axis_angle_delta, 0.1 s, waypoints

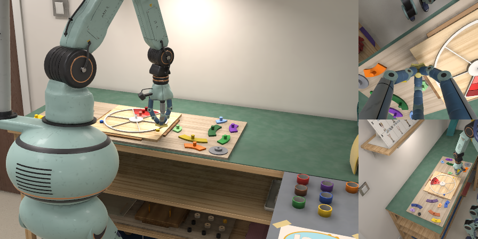R 321 -163 82, 0 -1 -100, 87 50 -1, 7, tips 0 -11 146, 10 5 146, -11 6 146. Base. Camera -1238 -747 734, 89 29 -36, 32 -95 2

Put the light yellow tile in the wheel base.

position: 0.9 1.2 0.0; rotation: 0.03 -0.01 -1.00 11.2; gripper: 0.0; thumb: 0.0 1.1 -0.6; index: -1.4 -0.8 -0.9; middle: 1.4 -0.8 -0.9
base: -0.1 0.0 0.0
